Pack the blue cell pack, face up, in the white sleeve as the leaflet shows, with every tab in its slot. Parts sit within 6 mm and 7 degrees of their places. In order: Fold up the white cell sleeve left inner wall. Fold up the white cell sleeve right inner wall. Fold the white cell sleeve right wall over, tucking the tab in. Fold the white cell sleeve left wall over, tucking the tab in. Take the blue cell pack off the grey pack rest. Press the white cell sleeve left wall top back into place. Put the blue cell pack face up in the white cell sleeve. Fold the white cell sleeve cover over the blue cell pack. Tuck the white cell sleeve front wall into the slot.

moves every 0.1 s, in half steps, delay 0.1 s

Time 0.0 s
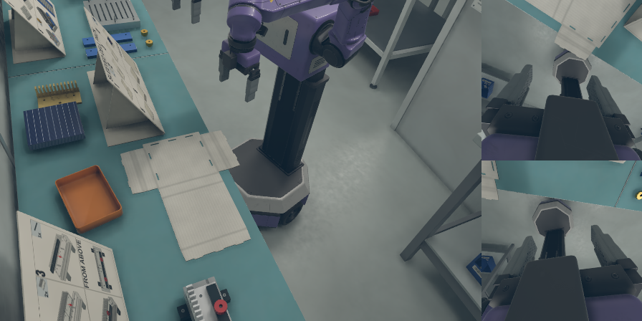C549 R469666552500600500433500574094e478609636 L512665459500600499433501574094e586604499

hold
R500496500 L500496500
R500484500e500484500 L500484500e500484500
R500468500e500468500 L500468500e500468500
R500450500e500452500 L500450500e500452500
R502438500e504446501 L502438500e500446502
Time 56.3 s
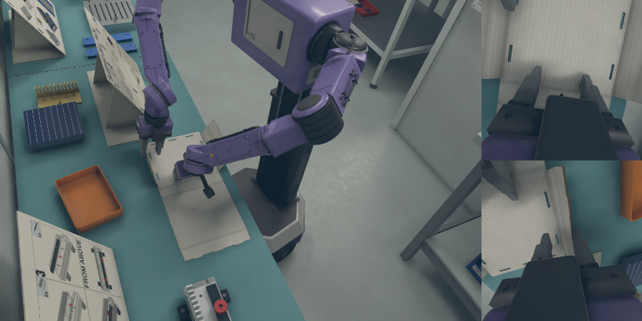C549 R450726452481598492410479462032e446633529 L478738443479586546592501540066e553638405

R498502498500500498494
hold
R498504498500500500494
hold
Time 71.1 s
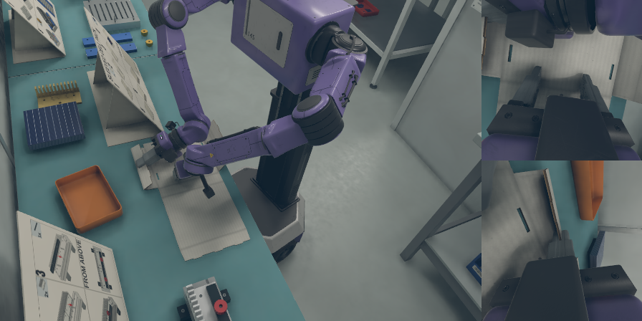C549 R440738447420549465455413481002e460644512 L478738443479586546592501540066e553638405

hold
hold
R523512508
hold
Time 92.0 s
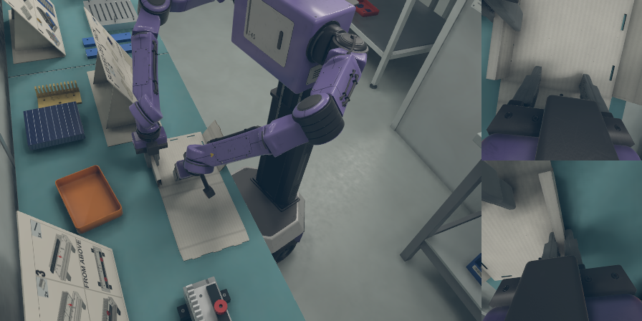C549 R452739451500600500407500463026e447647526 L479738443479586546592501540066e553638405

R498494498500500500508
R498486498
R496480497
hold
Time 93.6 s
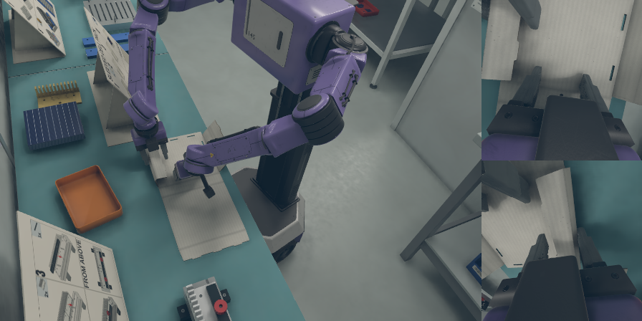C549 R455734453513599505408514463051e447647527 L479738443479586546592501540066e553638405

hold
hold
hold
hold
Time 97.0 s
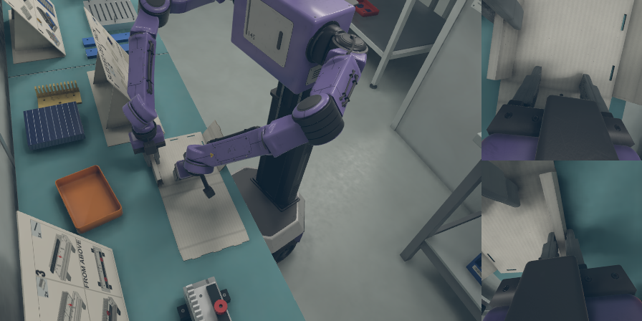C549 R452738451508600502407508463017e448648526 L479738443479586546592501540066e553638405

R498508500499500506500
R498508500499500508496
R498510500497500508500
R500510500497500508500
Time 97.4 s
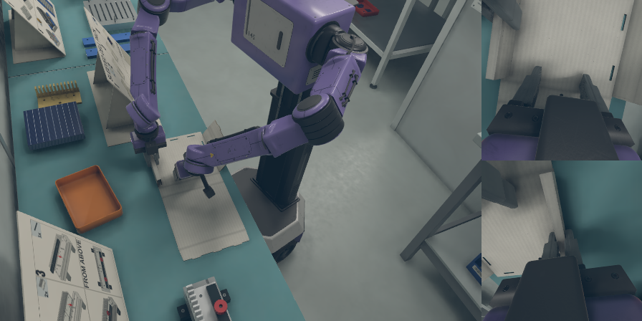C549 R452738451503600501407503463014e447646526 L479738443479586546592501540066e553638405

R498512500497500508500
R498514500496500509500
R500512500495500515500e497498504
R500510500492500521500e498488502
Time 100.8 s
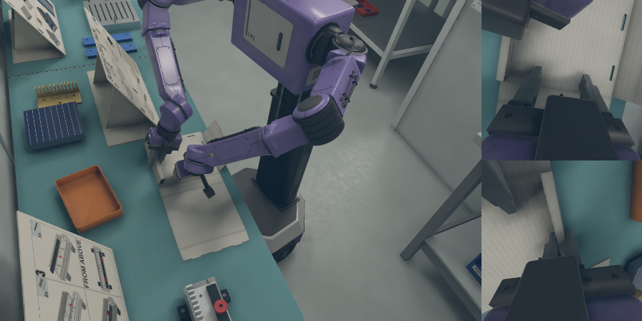C549 R452739451466593486414463465013e450637522 L479738443479586546592501540066e554638405

hold
R494504497500500500500
hold
R494504497
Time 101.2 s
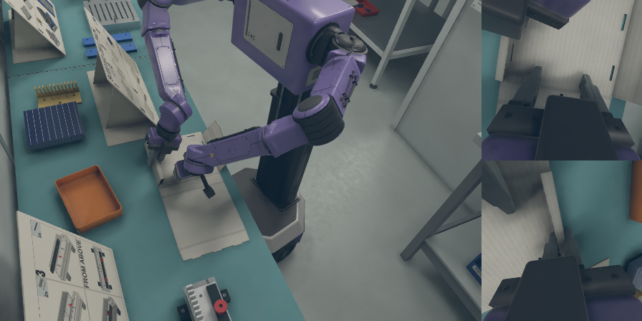C549 R451739451466593486414463465013e450637522 L479738443479586546592501540066e554638405

hold
hold
hold
hold
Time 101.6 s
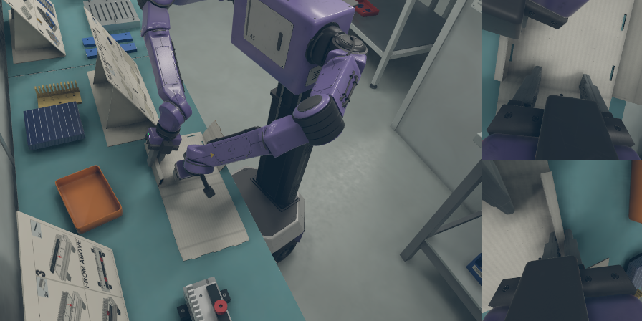C549 R451739451466593486414463465013e450637522 L479738443479586546592501540066e554638405

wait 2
R500502500503500492500
R502500500507500485500
R504498501508500477500
R502494500511500472500
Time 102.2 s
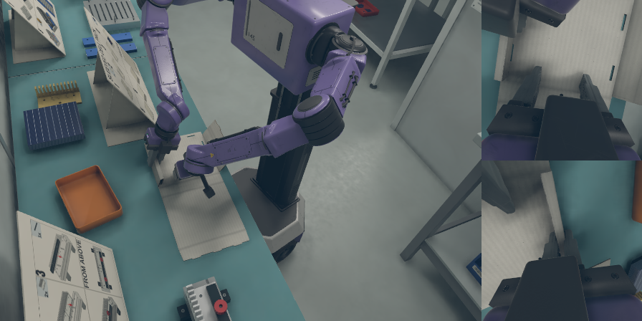C549 R452739451472595489411470464013e449638523 L479738443479586546592501540066e554638405

R500492500512500468500
R498488500512500468500 L500514498
R498488500510500469490
R498488498509500473500
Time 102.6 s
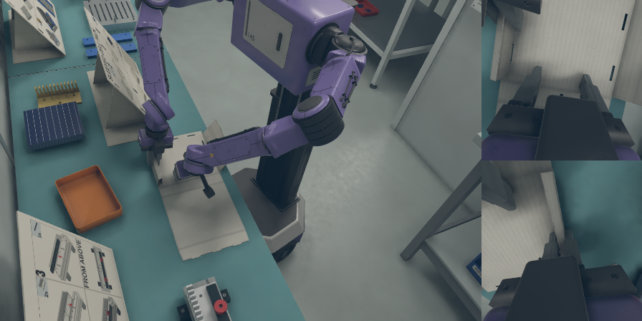C549 R452738451489599495408488463013e448640525 L479738443479586546592501540066e554638405

R498492498508500479500
R500494498504498487500
R502496498501498492504
hold
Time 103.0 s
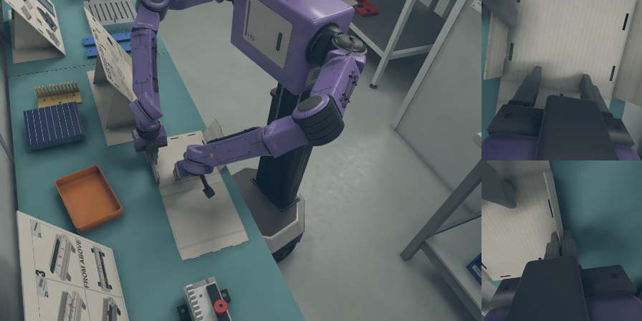C549 R451737451499600500407499463008e447643526 L479738443479586546592501540066e554638405

hold
hold
hold
L500516498
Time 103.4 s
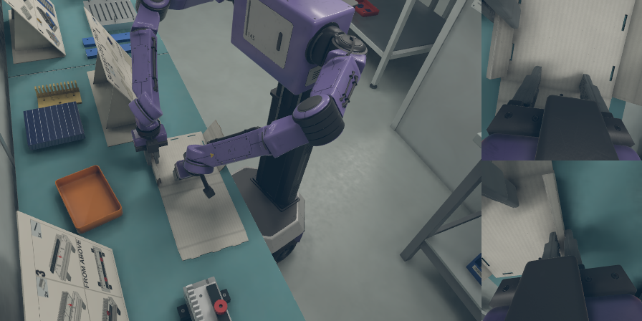C549 R452737451501600499407500463013e447643526 L479738443479586546592501540066e554638405

R500500498
R500498498
R502498498
hold
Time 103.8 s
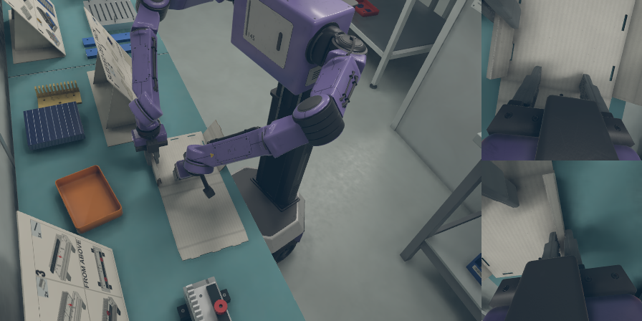C549 R452737451501600499407500463013e447643526 L479738443479586546592501540066e554638405

hold
R500500498 L500514498
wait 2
R500502498
hold
R500504498e498512500
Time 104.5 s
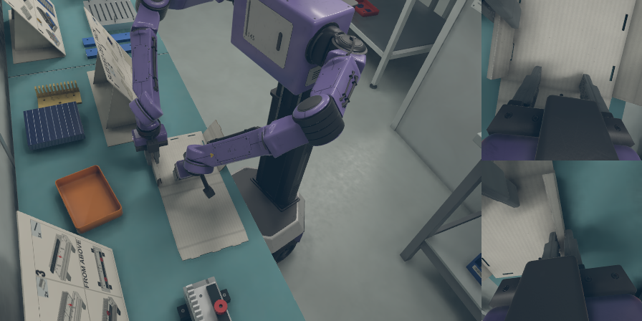C549 R452737451500600499407500463013e447643526 L479738443479586546592501540066e554638405

R498506498e500508498
Re500506498
R500506498
R500508498
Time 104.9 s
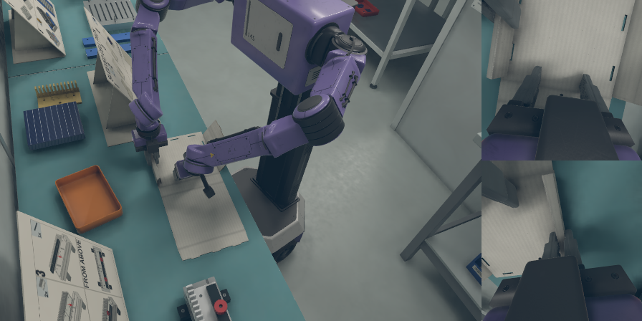C549 R452737451501600499407500463013e447644526 L479738443479586546592501540066e554638405

L500516498
hold
R500506498
hold
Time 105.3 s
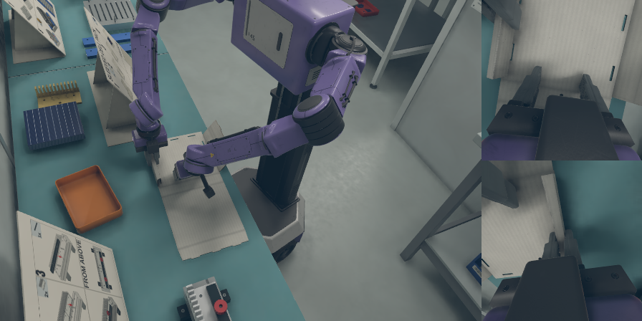C549 R452737451500600499407500463013e447644526 L479738443479586546592501540066e554638405

hold
R500506498502500500497
R500508498
R500510498
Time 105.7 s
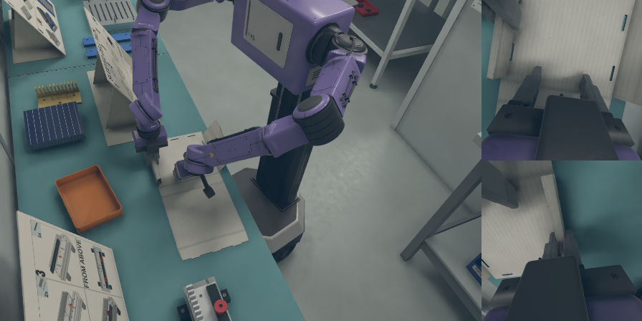C549 R452738451500600499407500463012e447644526 L479738443479586546592501540066e554638405

hold
R500512498
R500514498
R500516498
R500516498
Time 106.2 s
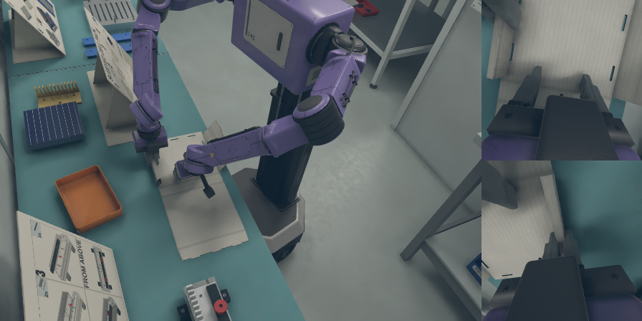C549 R452738451500600500407499463012e448644525 L479738443479586546592501540066e554638405

R500516498
R500516498
R500518498
R500520498
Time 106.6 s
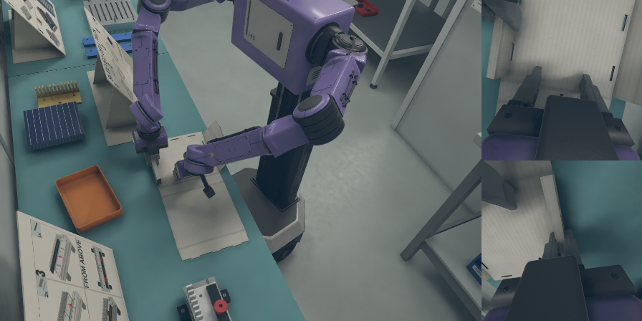C549 R452738451500600499407499463013e448645525 L479738443479586546592501540066e554638405

R500520498
R500520498
R500522498
R498522498
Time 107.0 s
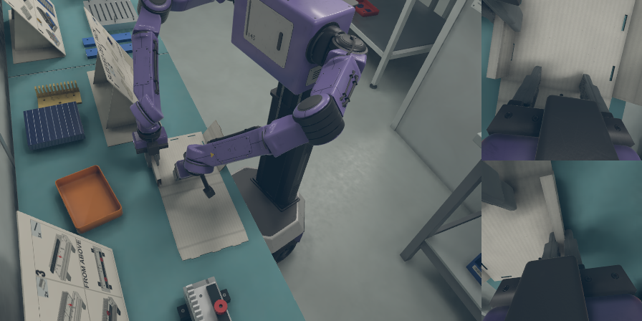C549 R452739451500600499407499463013e448645525 L479738443479586546592501540066e553638405

hold
L500518498
hold
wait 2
R500522498499498504500
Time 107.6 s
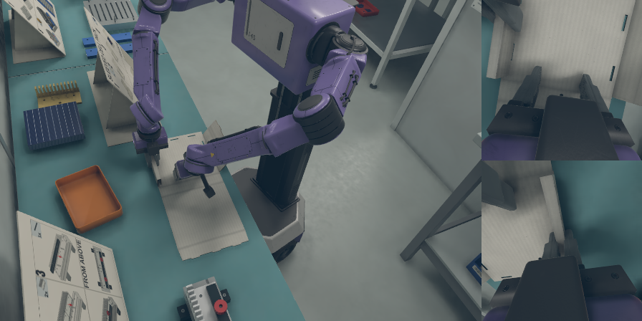C549 R452739451500600499407499463013e448645525 L479738443479586546592501540066e553638405

R502524498496498509500
R502524500496500513500e500498498
R502524500495500515500e500498500
R502524500495500517500
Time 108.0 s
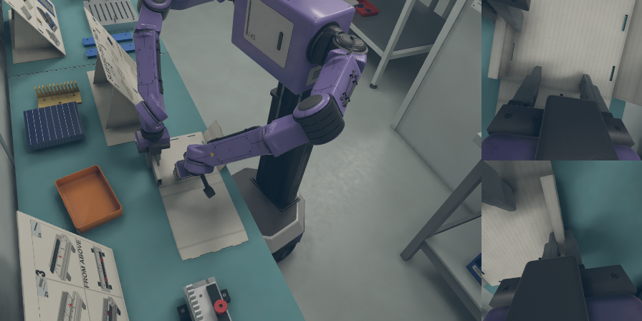C549 R452739451493600496407492463013e448644525 L479738443479586546592501540066e553638405

R504522501495498515500
R502522500498498510500
hold
hold
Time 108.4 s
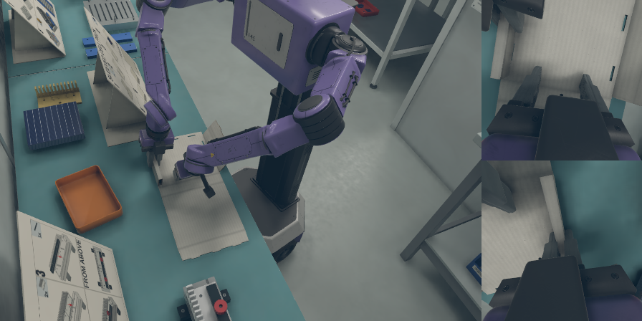C549 R452739451484599493408483464013e448641525 L479738443479586546592501540066e554639405

hold
hold
R504518501
R504514501
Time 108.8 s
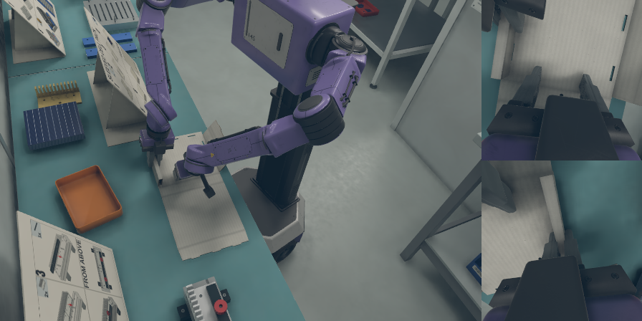C549 R452739451484599493408483464013e448641525 L479738443479586546592501540066e554639405

R504510501
R504508501500498500509
R504506501 L500516498
R504504501500500500514
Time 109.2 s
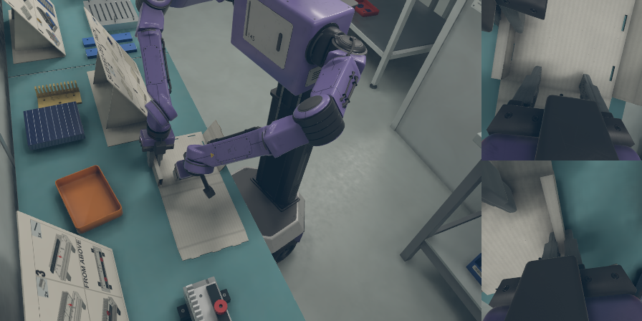C549 R452739451484598493409482463014e448640525 L479738443479586546592501540066e554638405

L500514498
R498500498500500500492
hold
R498502498500500498494 L500516498
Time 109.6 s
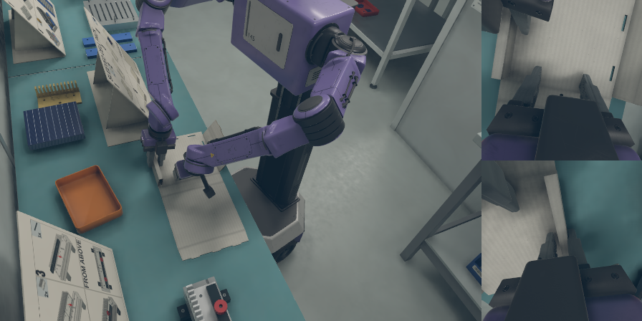C549 R453740451484598493409482463019e448640525 L479738443479586546592501540066e554638405

hold
hold
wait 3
R498504500502500500503
hold
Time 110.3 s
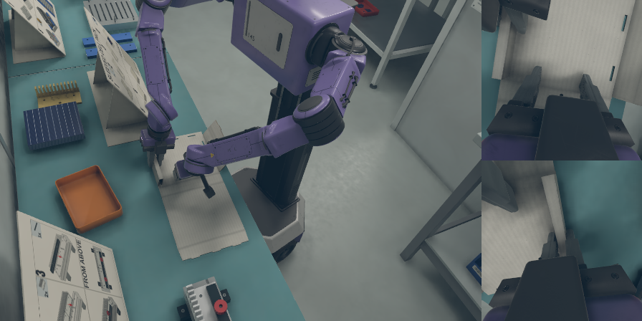C549 R453740451484599493408483464017e448640525 L479738443479586546592501540066e554638405

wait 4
R498502498
hold
R498504498
hold
hold
R500500500501500494503
R502496502504502489500
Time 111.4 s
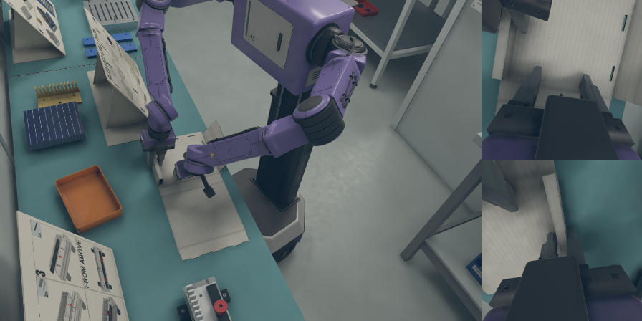C549 R453740452484599494408483464020e448640525 L479738443479586546592501540066e554638405

R500494502507502483500
R498494500508502479500
R496496497508500479500
R496498497506500481500
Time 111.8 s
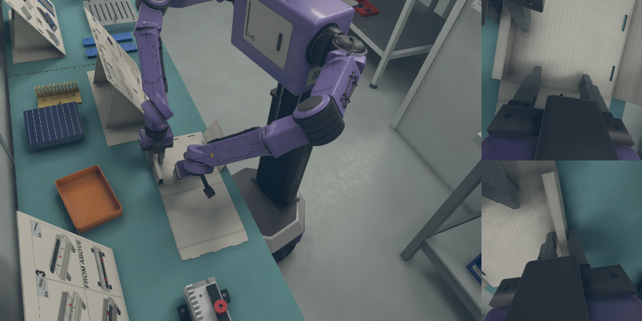C549 R453738452492600497407491464023e447641526 L479738443479586546592501540066e554638405

hold
R496500497
hold
hold
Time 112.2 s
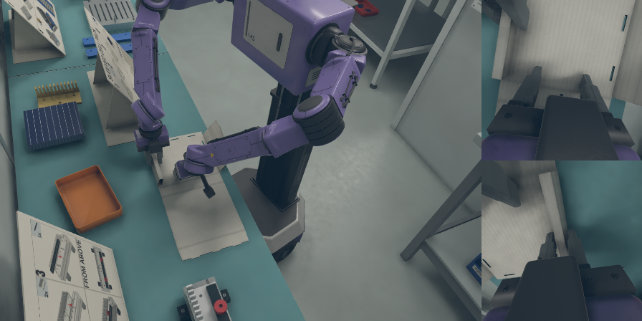C549 R453738452500600499407500464023e447643526 L479738443479586546592501540066e554638405

hold
R496502497500500500496
R497504495502500500493
R495504495
hold
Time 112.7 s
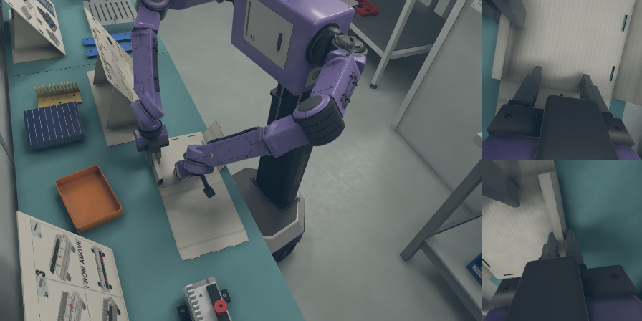C549 R452738452500600500407500464016e447644526 L479738443479586546592501540066e554638405

R494504497
R494506497
R494506497
hold
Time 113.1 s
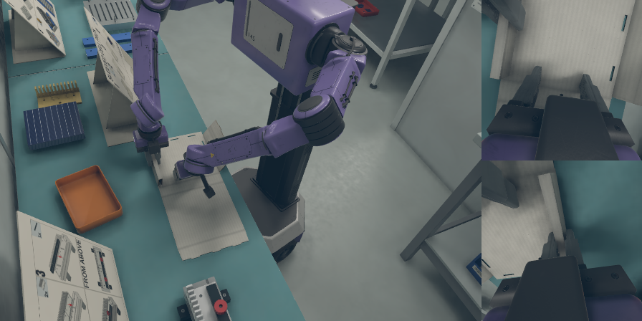C549 R452738452500600500407500464016e447644526 L479738443479586546592501540066e554638405

R496504497
hold
hold
hold
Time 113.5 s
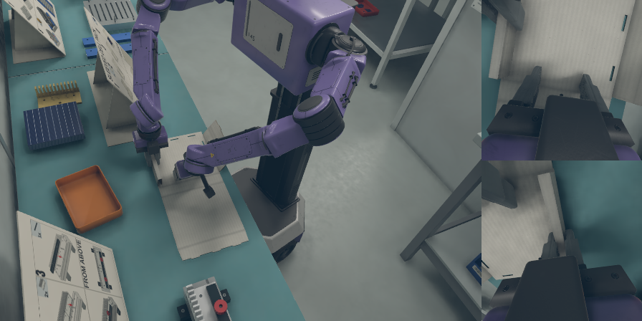C549 R452738452500600500407500464016e447644526 L479738443479586546592501540066e554638405

hold
R498502498500500500497
hold
R498502498500500498494
hold
R498504498500500500500
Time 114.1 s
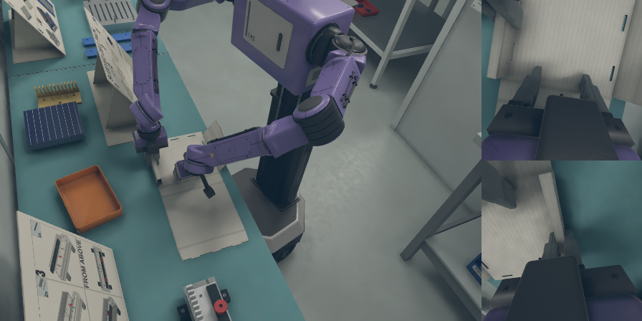C549 R452739452500600500407500464013e447644526 L479738443479586546592501540066e554638405

R498506498500500502500
R498508498497500504500
R498512498497500504500
R498514498499500504500
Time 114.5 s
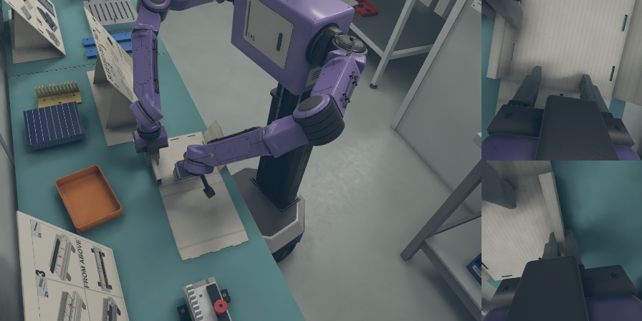C549 R452739452499600499407499464013e447644525 L479738443479586546592501540066e554638405

R498518498499500504500
R498520498
R500522498
R500524498
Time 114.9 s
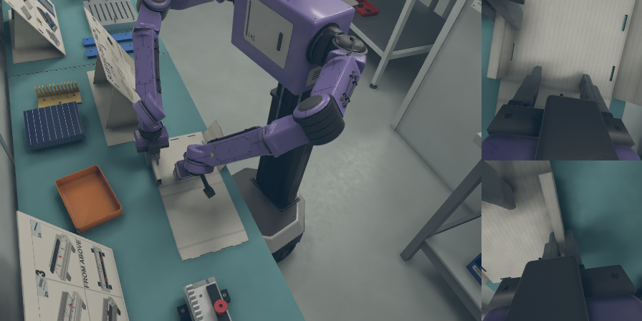C549 R452739452496600498407496464013e448643525 L479738443479586546592501540066e554638405

hold
hold
hold
L498518498
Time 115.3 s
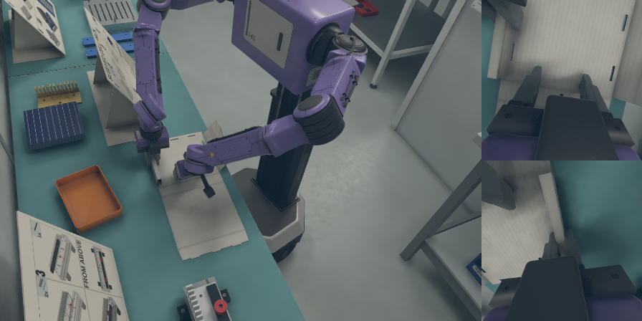C549 R452739452496600498407495464013e448643525 L479738443479586546592501540066e554639405

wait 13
R498518498
R498514498e500510502
R498510498e497512506
R498506498502500498494e499504504
R498506498500500498494e500500498
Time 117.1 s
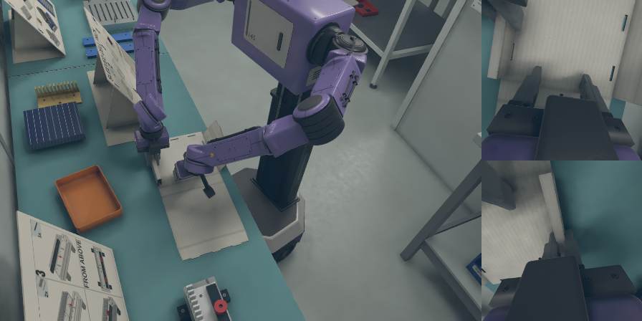C549 R452739452496600498407495464013e447644526 L479738443479586546592501540066e553638405

R498504498500500500504
L500516498
R496502497502500500505
R496500497
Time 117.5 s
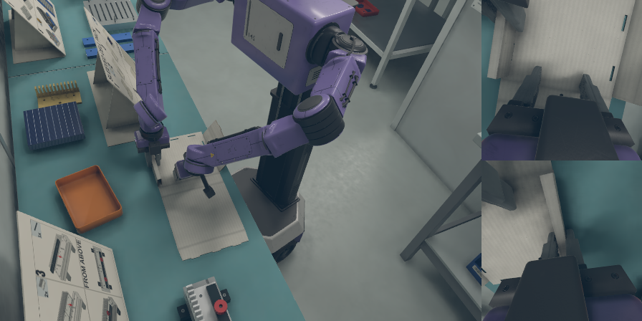C549 R452739451496600498407495464017e447643526 L479738443479586546591501540066e554638405

hold
R498498498
hold
hold
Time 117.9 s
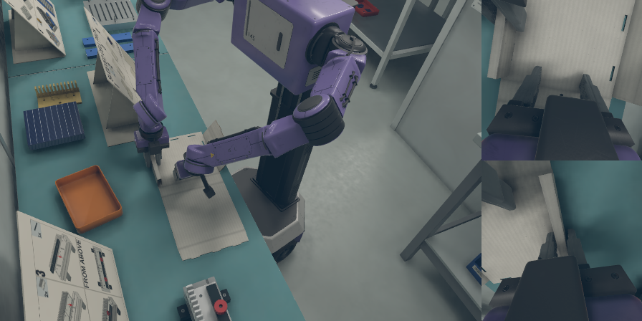C549 R452739451496600498407496464022e448643525 L479738443479586546591501540066e554638405

hold
R498498500
R498494500500500498500
R498490500
R498486498501500496500
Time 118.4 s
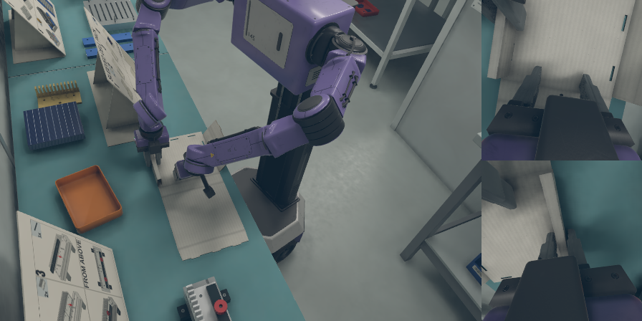C549 R452738452496600498407496464022e447643526 L479738443479586546591501540066e554638405

R498484498e495496507
R498482498501500496500e495498507
R500484498501500496500
R498486498501500496500
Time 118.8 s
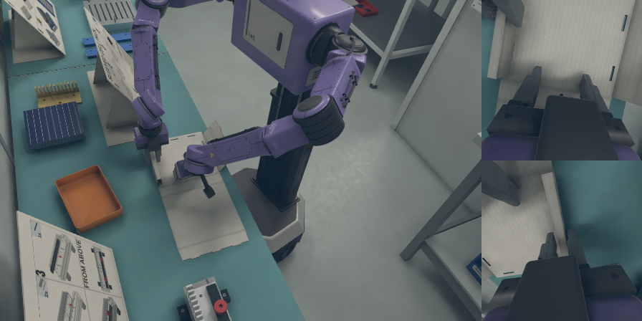C549 R452735452498600499407498464022e447642527 L479738443479586546591501540066e554638405

R496486499
R490488498
R486490498
R484494497
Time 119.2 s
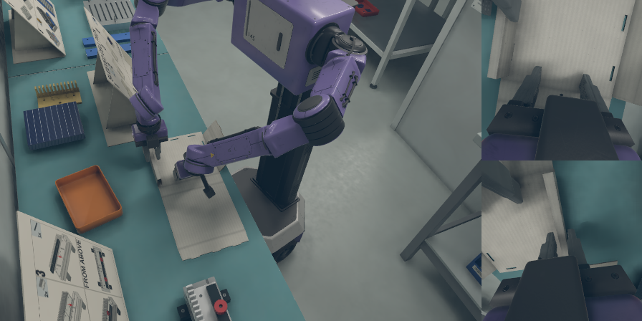C549 R452732452499600499407499464022e446640528 L479738443479586546591501540066e554638405

R484498497
R487504496
hold
hold
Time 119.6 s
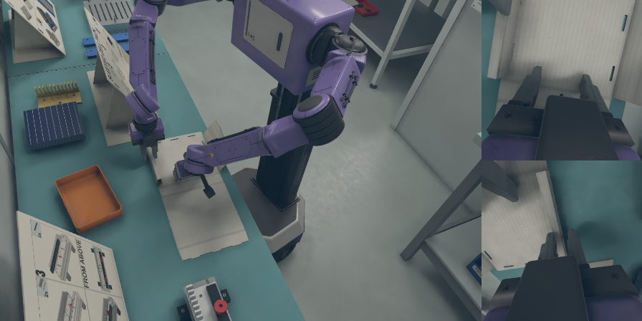C549 R449731452500600499407499464022e446640528 L479738443479586546591501540066e554638405

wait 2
R498504498
R498506498
hold
R498506498
